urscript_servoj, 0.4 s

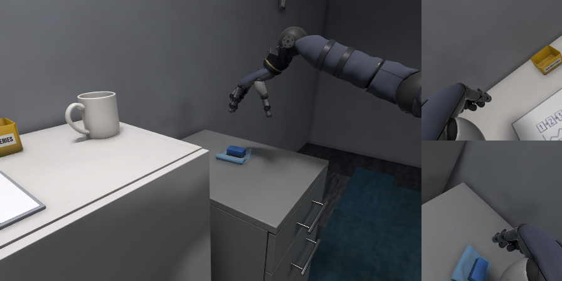R joints 49 74 -28 85 80 -73 -4, 553 -518 186, 0 0 -100, 99 12 0, 96, tips 15 -12 123, 21 106 124, 4 106 125, -13 107 121, -28 104 102. L joints 117 42 -73 81 81 -99 38, 580 246 447, 0 0 -100, -100 0 0, 96, tips 15 12 123, 21 -106 124, 4 -106 125, -13 -107 122, -28 -104 102. Torso joints 431. Camera 180 142 388, 58 -73 -37, -79 -62 -1
servoj([0.8547, 1.2886, -0.4958, 1.4775, 1.3884, -1.2803, -0.0745]) # right
rq_move(0) # right
set_thumb([0.015, -0.012, 0.123]) # right
set_index([0.021, 0.106, 0.124]) # right
set_middle([0.004, 0.106, 0.125]) # right
set_ring([-0.013, 0.107, 0.121]) # right
set_little([-0.028, 0.104, 0.102]) # right
servoj([2.0384, 0.7340, -1.2744, 1.4202, 1.4117, -1.7245, 0.6551]) # left
rq_move(0) # left
set_thumb([0.015, 0.012, 0.123]) # left
set_index([0.021, -0.106, 0.124]) # left
set_middle([0.004, -0.106, 0.125]) # left
set_ring([-0.013, -0.107, 0.122]) # left
set_little([-0.028, -0.104, 0.102]) # left
set_torso([0.431])

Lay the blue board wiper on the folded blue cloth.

halt
